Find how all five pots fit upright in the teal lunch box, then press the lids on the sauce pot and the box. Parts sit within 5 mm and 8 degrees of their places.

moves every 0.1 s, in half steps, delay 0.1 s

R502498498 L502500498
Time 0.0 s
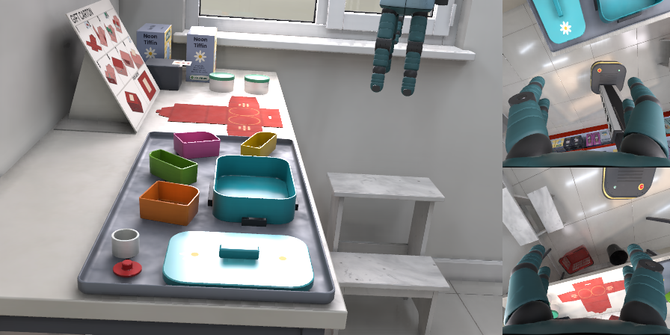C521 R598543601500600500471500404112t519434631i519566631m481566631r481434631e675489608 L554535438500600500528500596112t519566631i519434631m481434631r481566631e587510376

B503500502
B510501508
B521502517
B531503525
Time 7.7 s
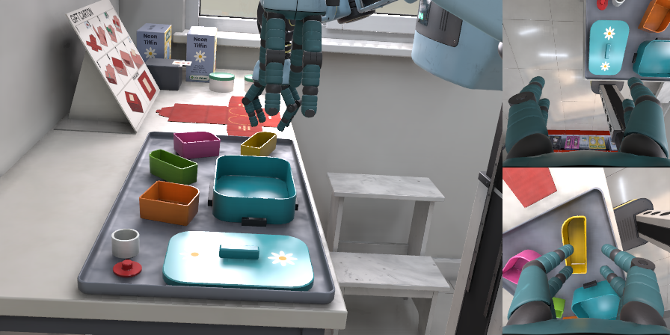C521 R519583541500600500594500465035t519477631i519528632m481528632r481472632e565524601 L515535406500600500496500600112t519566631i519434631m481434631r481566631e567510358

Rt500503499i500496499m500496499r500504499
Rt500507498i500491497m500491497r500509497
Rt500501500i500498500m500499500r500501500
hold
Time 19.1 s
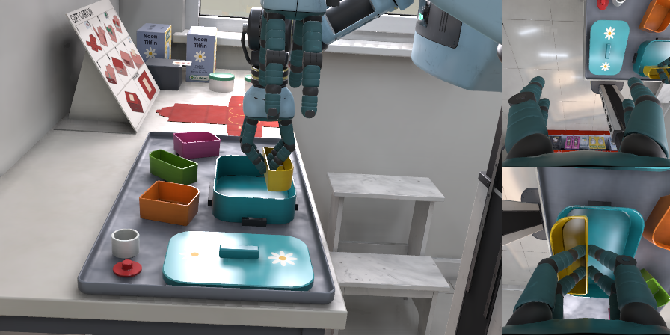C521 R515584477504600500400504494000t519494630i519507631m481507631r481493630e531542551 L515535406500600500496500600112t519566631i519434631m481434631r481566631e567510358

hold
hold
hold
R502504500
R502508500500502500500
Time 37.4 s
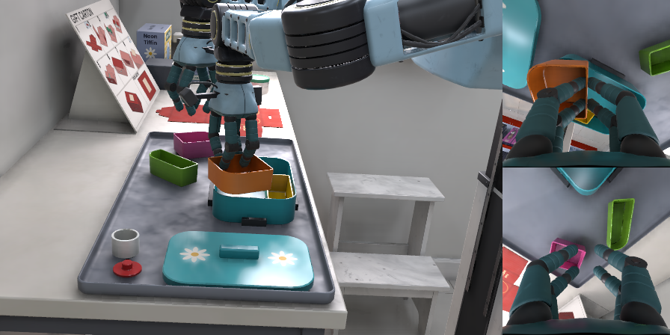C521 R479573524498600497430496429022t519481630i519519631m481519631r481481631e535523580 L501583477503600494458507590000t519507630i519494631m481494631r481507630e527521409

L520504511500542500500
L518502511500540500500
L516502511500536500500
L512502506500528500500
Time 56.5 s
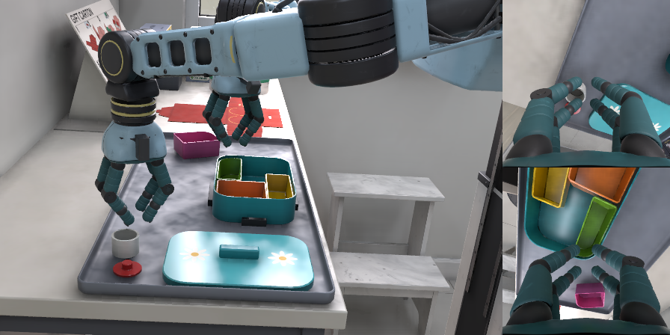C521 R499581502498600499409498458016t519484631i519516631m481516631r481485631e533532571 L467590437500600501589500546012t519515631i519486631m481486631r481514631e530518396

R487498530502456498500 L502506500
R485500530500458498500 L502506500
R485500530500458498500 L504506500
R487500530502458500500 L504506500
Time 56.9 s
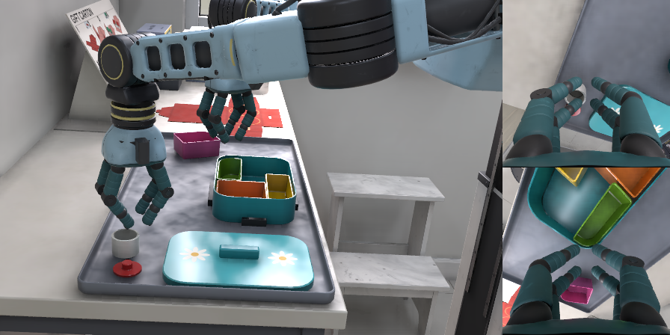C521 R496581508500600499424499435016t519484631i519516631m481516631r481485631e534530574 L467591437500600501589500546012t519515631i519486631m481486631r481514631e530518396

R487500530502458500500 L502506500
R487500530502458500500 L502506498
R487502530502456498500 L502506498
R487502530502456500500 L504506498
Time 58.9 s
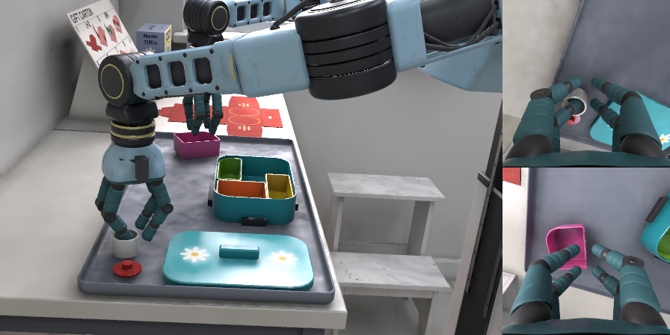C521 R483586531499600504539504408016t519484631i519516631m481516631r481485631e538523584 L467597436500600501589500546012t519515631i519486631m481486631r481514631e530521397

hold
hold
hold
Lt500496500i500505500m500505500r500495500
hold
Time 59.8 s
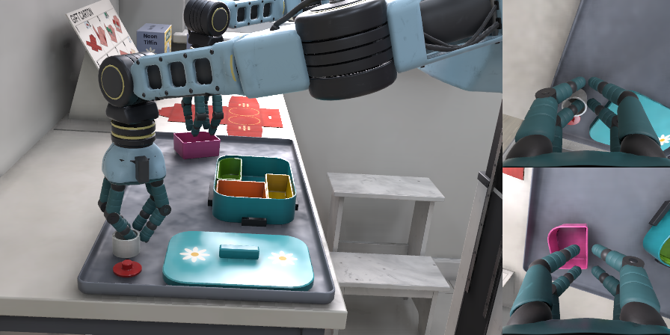C521 R483586532498600503542504409016t519484631i519516631m481516631r481485631e538523584 L467597436500600501589500546001t519510631i519492631m481491631r481509631e530521397

Lt500496501i500503500m500500499r500501500
Lt500499499i500504498m500505498r500496498
L502500500t500494497i500511494m500513494r500488494
Lt500489493i500520488m500521489r500479489
Lt500485492i500525485m500526485r500474485
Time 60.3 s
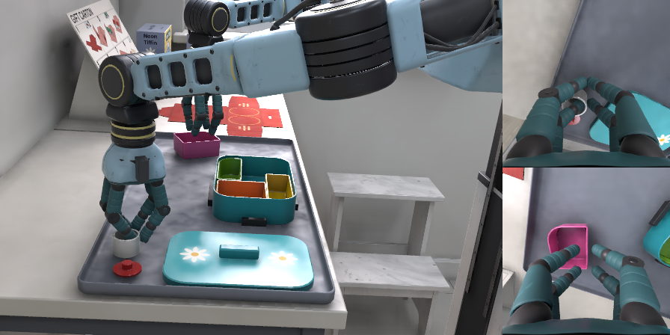C521 R483586532498600503542504409016t519484631i519516631m481516631r481485631e538523584 L467597436500600500589500546000t519507631i519495631m481493631r481508631e530521397

Li500524485m500525484
Lr500475485
hold
L504494500m500525485
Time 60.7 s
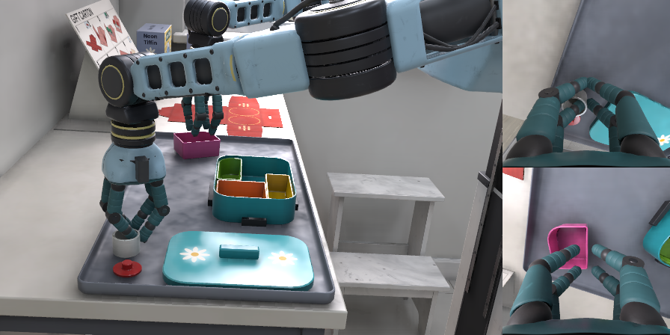C521 R483586532498600503542504409016t519484631i519516631m481516631r481485631e538523584 L467597437500600501589500546000t519506630i519496630m481494631r481507631e530521397

L504488500
L504480502
L506474502
L506470502
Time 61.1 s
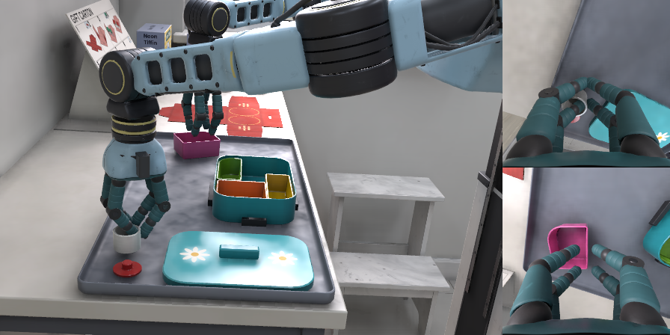C521 R483586532498600503542504409016t519484631i519516631m481516631r481485631e538523584 L467595437500600501589500546000t519506630i519496630m481494631r481507631e530521397

L504466502
L504466500
L504468500
L504476500
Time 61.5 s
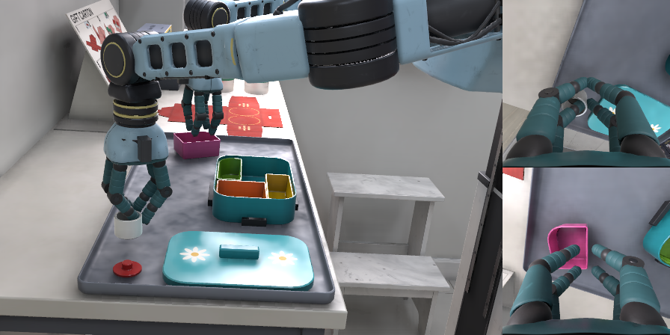C521 R483586532498600503542504409016t519484631i519516631m481516631r481485631e538523584 L468589437500600501589500546000t519506630i519496630m481494631r481507631e530518395

L504482500
L504490500
L504494500
hold
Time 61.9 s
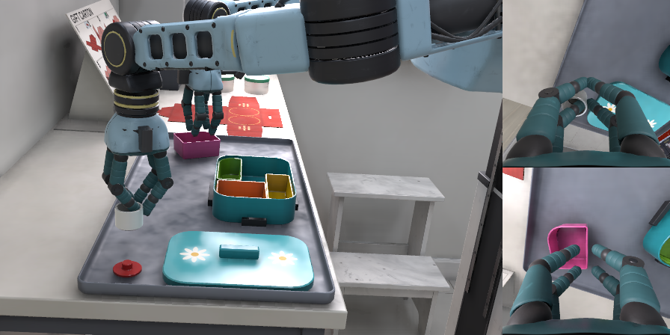C521 R483586532498600503542504409016t519484631i519516631m481516631r481485631e538523584 L468587437500600501589500546000t519506630i519496630m481494631r481507631e530517394

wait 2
L506496506500496500500
L511492516500492500500
L519488531500484500500
R502498500 L527486541500478500500
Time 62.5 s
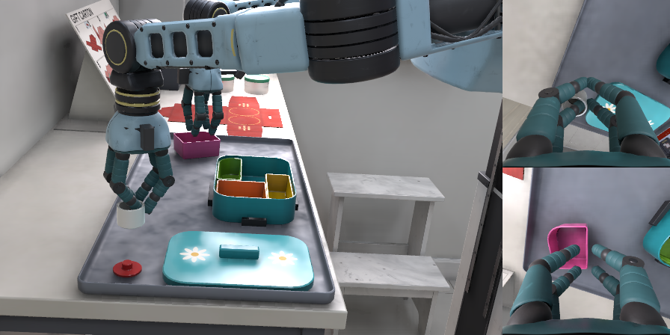C521 R483586532498600503542504409016t519484631i519516631m481516631r481485631e538523584 L469586439500600500588500547000t519506630i519496630m481494631r481507631e530517394

L534484551500472500500
L540482557500468500500
L542486563500466500500
L544492568500466500500
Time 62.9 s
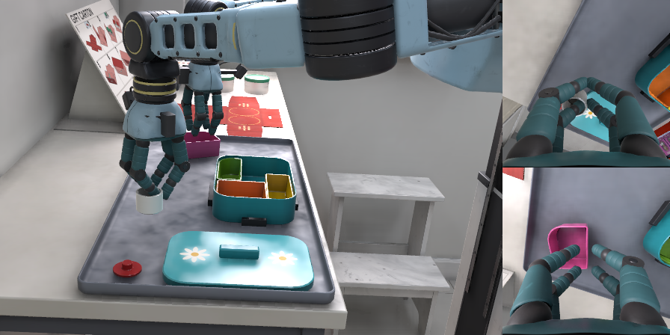C521 R483586532498600503542504409016t519484631i519516631m481516631r481485631e538523584 L474584447500600500579500561000t519506630i519496630m481494631r481507631e529516395

L544496568500464500500
L544496566500464500500
L544496564500462500500
L544496566502464498500
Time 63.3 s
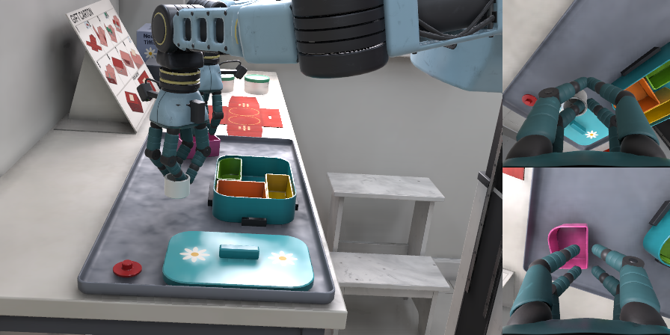C521 R483586532498600503542504409016t519484631i519516631m481516631r481485631e538523584 L481583459499600500564501577000t519506630i519496630m481494631r481507631e528517399

L542498567502464498500
L540500565500464500500
L542500565500462500500
L544498566500462500500
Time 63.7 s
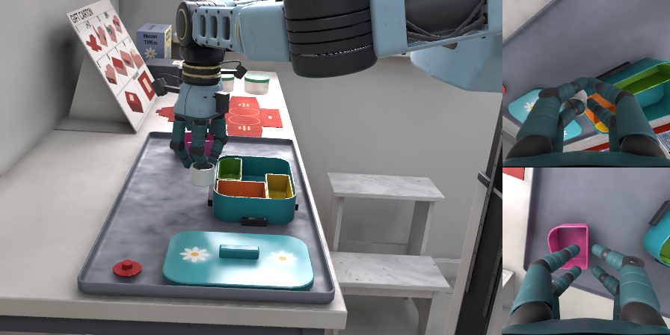C521 R483586532498600503542504409016t519484631i519516631m481516631r481485631e538523584 L488582471500600500545500589000t519506630i519496630m481494631r481507631e526518406

L546496566502464500500
L544498566502466500500
L546500564500466500500
L546504562500466500500
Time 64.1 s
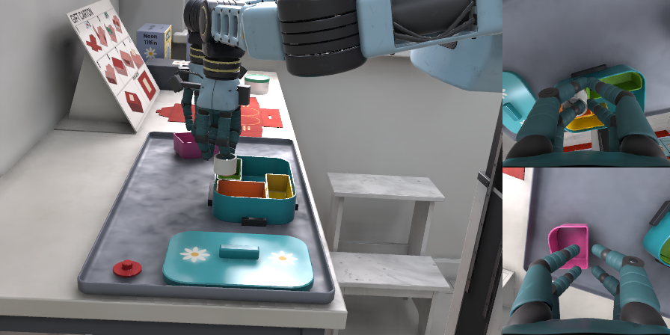C521 R483586532498600503542504409016t519484631i519516631m481516631r481485631e538523584 L495582483500600500524500597000t519506630i519496630m481494631r481507631e525519413

L544508556500470500500
L540510549502474500500
L533510537502480500500
L523508525500484500500
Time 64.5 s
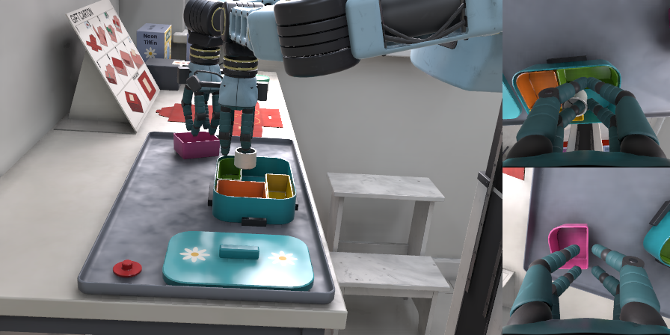C521 R483586532498600503542504409016t519484631i519516631m481516631r481485631e538523584 L502583494500600500505500600000t519506630i519496630m481494631r481507631e525521421

L514504512
L508500504500496500500
hold
hold
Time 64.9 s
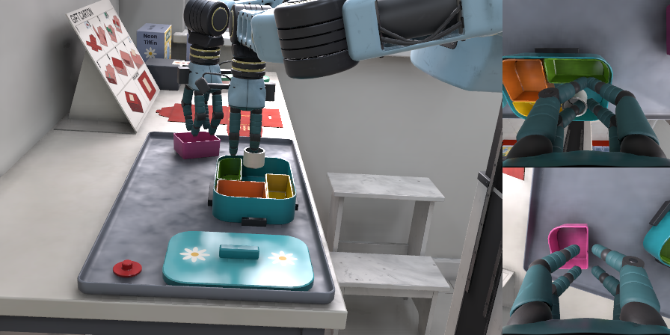C521 R483586532498600503542504409016t519484631i519516631m481516631r481485631e538523584 L505585497500600500498500600000t519506630i519496630m481494631r481507631e525522424

L502500498
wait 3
L502502498
L502506498
L504512498
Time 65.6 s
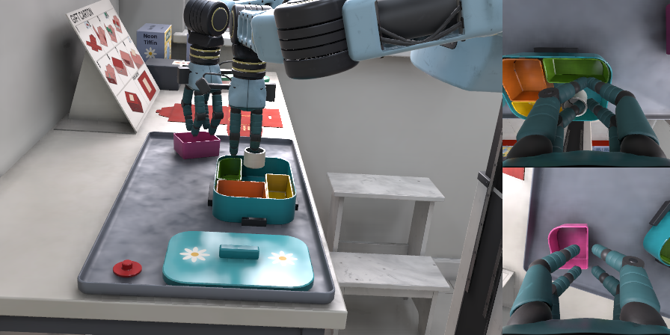C521 R483586532498600503542504409016t519484631i519516631m481516631r481485631e538523584 L505585498500600500498500600000t519506630i519496630m481494631r481507631e525522424

L504518498
L504524498
L502526498
L502528496
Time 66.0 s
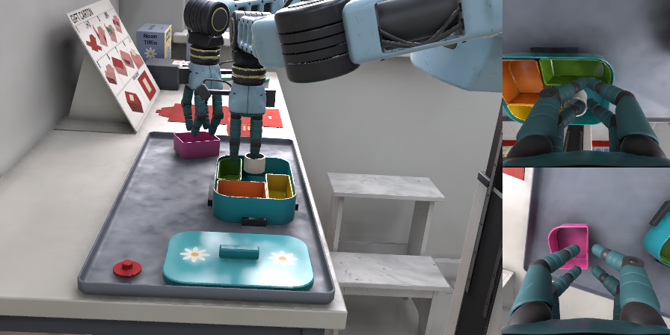C521 R483586532498600503542504409016t519484631i519516631m481516631r481485631e538523584 L506588498500600500498500600000t519506630i519496630m481494631r481507631e526524424

L502530494
L502528490
L502524486
L501514478
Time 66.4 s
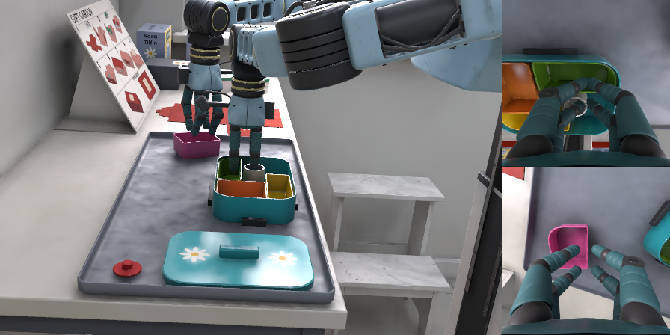C521 R483586532498600503542504409016t519484631i519516631m481516631r481485631e538523584 L506593497500600500498500600000t519506630i519496630m481494631r481507631e527526424

L501508472
L501504470
L503502472
L503500476
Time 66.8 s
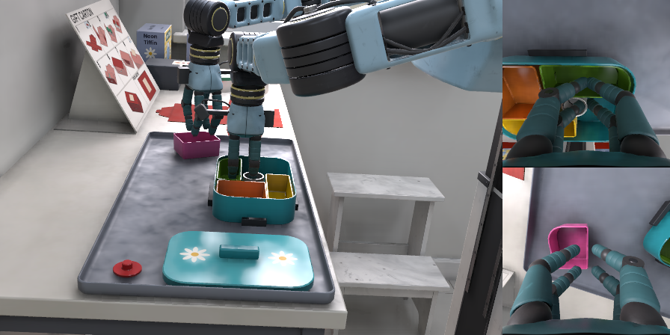C521 R483586532498600503542504409016t519484631i519516631m481516631r481485631e538523584 L505595493500600500498500600000t519506630i519496630m481494631r481507631e527527421

L503498482
hold
hold
hold
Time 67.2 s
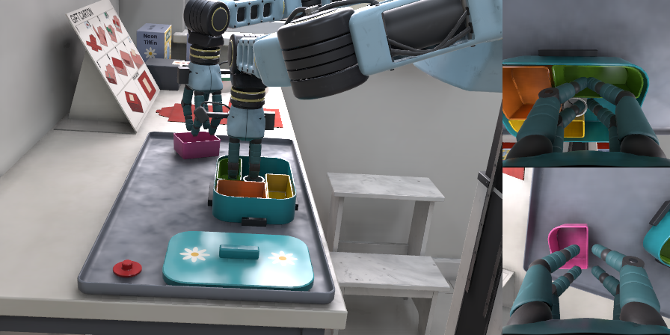C521 R483586532498600503542504409016t519484631i519516631m481516631r481485631e538523584 L506596490500600500498500600000t519506630i519496630m481494631r481507631e527526418

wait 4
L502500496
L502502496
L502504496
L502504496
L502502496
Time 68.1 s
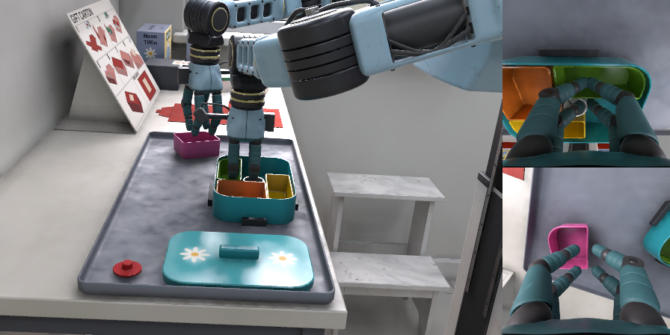C521 R483586532498600503542504409016t519484631i519516631m481516631r481485631e538523584 L506596489500600500498500600000t519506630i519496630m481494631r481507631e527527417

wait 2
Lt500488494i500520488m500522487r500478487
Lt500495497i500509494m500511493r500489493
Lt500504501i500496500m500497499r500502499
Lt500507501i500491501m500493500r500507500
Lm500492501r500507501
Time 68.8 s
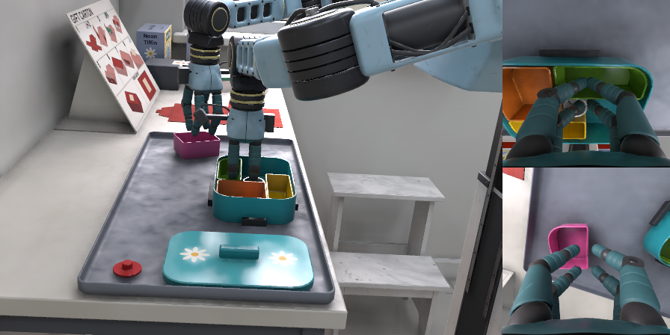C521 R483586532498600503542504409016t519484631i519516631m481516631r481485631e538523584 L506596489500600500498500600000t519508630i519494630m481492630r481508630e527527417

Lm500493501r500506501
Lm500497500r500502500
hold
Li500499500m500501500
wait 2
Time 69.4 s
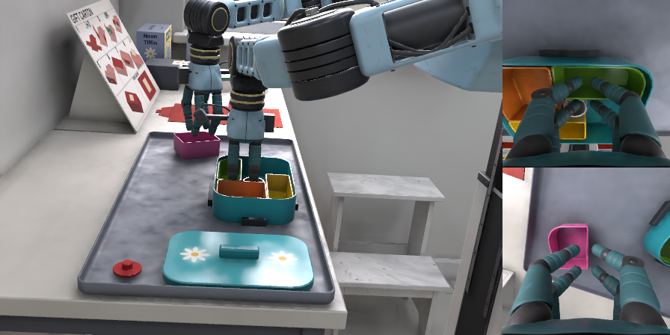C521 R483586532498600503542504409016t519484631i519516631m481516631r481485631e538523584 L506596489500600500498500600010t519513631i519487631m481486631r481514631e527527417

R502500498 L502490498
L502478496
R502502496 L502460496
R502504496 L500448494
R502506498 L495440482500494498500
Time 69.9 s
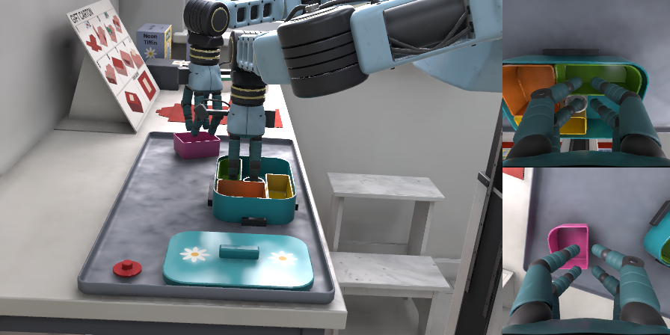C521 R483586532498600503542504409016t519484631i519516631m481516631r481485631e538523584 L506593489500600500498500600011t519513631i519487631m481486631r481514631e527525416

R502506500 L489442466500486496500
R502506500 L480454447500480494500
R504506498500502500500 L474472433500476492500
R502506498 L468484427500474490500
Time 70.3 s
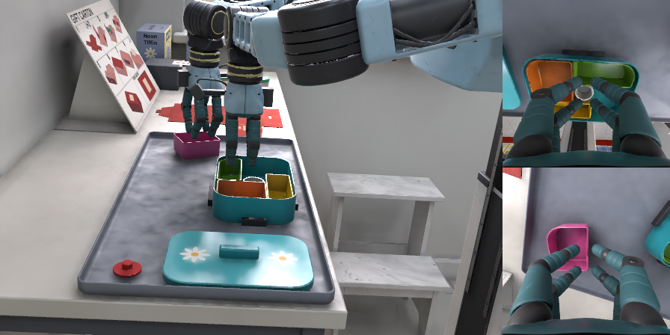C521 R483588532498600503542504409016t519484631i519516631m481516631r481485631e538524584 L504583484501600500491500600011t519513631i519487631m481487631r481514631e526521411

R502506498 L467490425500474492500
R502506498 L464492427502476492500
R502508498 L464494427502476494500
R502508498 L465494425502478494500
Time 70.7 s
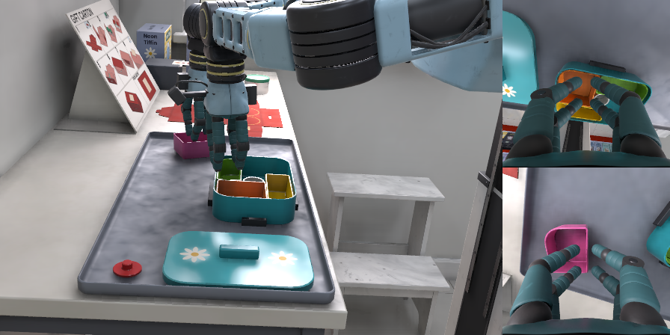C521 R483589532498600503541504409016t519484631i519516631m481516631r481485631e538524584 L498581471507600502476500597011t519513631i519487631m481486631r481514631e528520402

R502508500 L465494423502478494500
R502506500 L467494423502478494500
R502506500 L467498425502478494500
R502506498 L465500425502476494500
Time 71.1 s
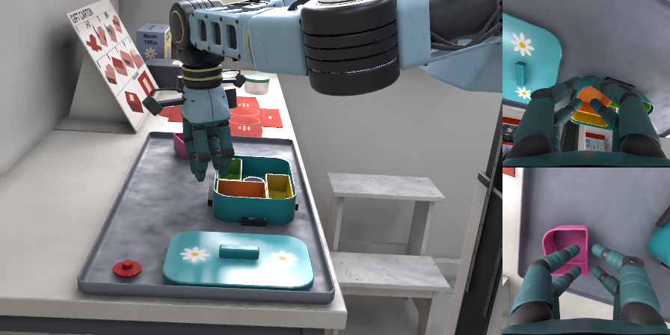C521 R483591532498600503542504409016t519484631i519516631m481516631r481485631e538525583 L491580458510599505463499593011t519513631i519487631m481486631r481514631e531519394

R502508498 L463500425502478494500
R502508498 L463500425502478494500
R502508500 L462500427502478494500
R502506500 L464500427502476494500
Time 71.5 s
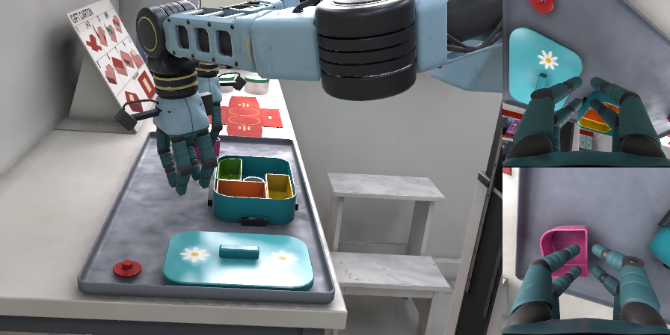C521 R483592532498600503542504409016t519484631i519516631m481516631r481485631e538525583 L484580445513599508450499587011t519513631i519487631m481486631r481514631e534519389

R502506500 L466504427504476494500
R502506498 L466516431504476494500
R502506498 L468526435504478494500
R502506500 L470532443504480494500
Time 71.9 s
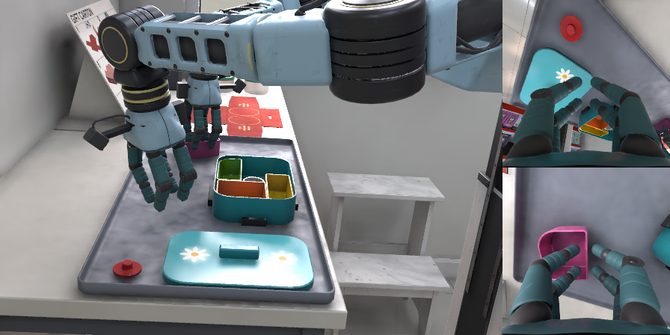C521 R483594532498600503542504409016t519484631i519516631m481516631r481485631e538526583 L478581432516598513438500579011t519513631i519487631m481486631r481514631e535519386

R504506500 L476532451504482496500
R504506500 L481528463502486498500
L487520474502490498500
L493510484
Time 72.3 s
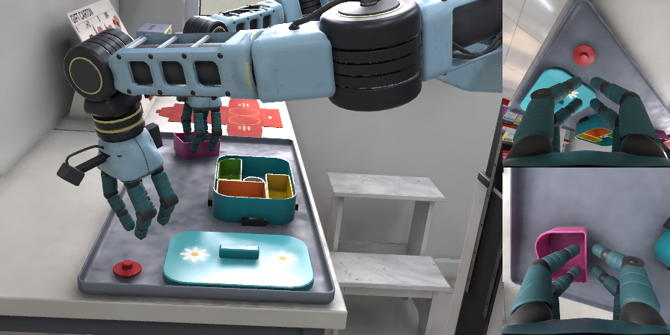C521 R483595532498600503542504409016t519484631i519516631m481516631r481485631e538526583 L473587423518597518429500571011t519513631i519487631m481486631r481514631e535521388

L498504494
hold
hold
hold
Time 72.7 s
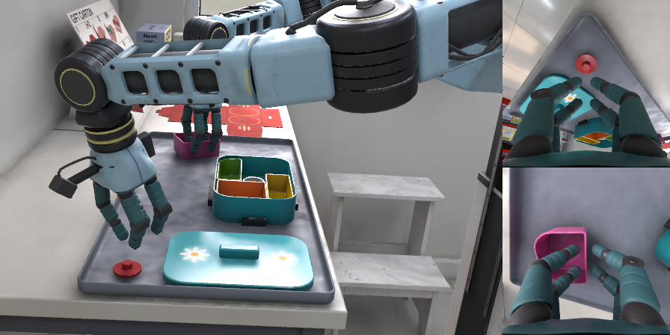C521 R483595532498600503542504409016t519484631i519516631m481516631r481485631e538527583 L471589421518597519428500569011t519513631i519487631m481486631r481514631e534521389

Rt500504500i500495500m500495500r500505500
hold
Rt500504500i500495500
Rt500504500i500495500m500495500r500505500
Rt500504500i500495500m500495500r500505500
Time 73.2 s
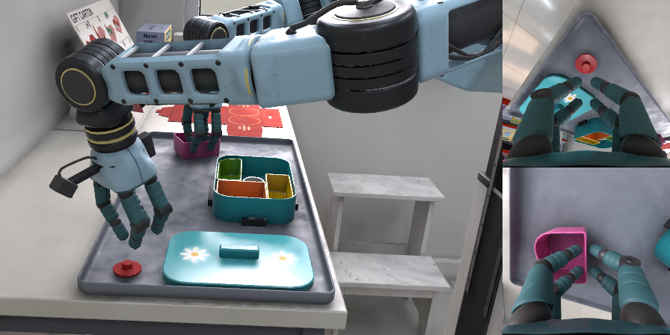C521 R483595532498600503542504409008t519488631i519512631m481512631r481489631e538527583 L472589421518597519428500569011t519513631i519487631m481486631r481514631e534521389

Rt500504500i500495500m500495500r500505500
Rt500504500i500495500m500495500r500505500
Rt500502499i500495498m500495498r500505498
Rt500510495i500483491m500483491r500517491
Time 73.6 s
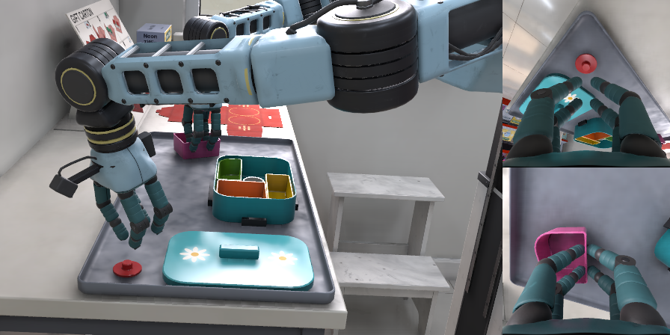C521 R483595532498600503542504409000t519491631i519508632m481508632r481492632e538527583 L472589421518597519428500569011t519513631i519487631m481486631r481514631e534521389

Rt500517490i500473482m500473482r500527482
Rt500519489i500471480m500471480r500530480
Ri500472481
hold
Rt500517490
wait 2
R502490502502500500500
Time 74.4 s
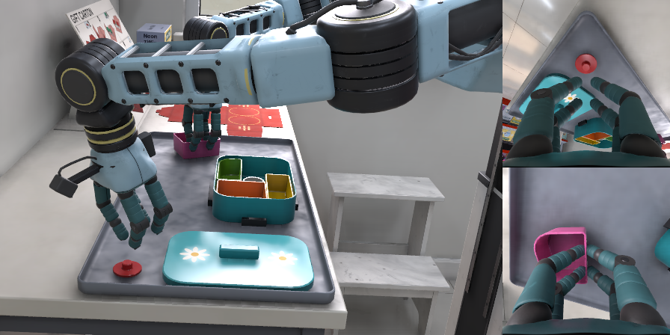C521 R483595532498600503542504409000t519493630i519506630m481506631r481494631e538527583 L472589421518597519428500569011t519513631i519487631m481486631r481514631e534521389

R504478500
R504462500
R506452496
R514446486500502500500
